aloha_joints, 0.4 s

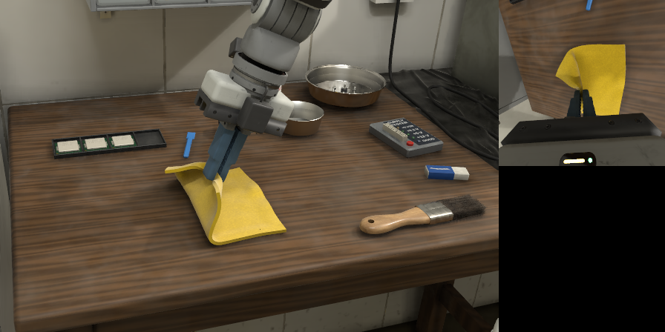R joints -59 51 86 32 43 -13, 313 582 798, -28 25 -93, 69 -62 -37, 4. Torso joints 455. Camera -331 238 1203, 80 37 -48, 44 -90 5
[-1.032, 0.884, 1.508, 0.564, 0.754, -0.222, 0.04, 0.455]

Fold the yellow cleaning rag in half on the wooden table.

[-0.911, 0.936, 1.533, 0.842, 0.829, -0.560, 0.01, 0.455]
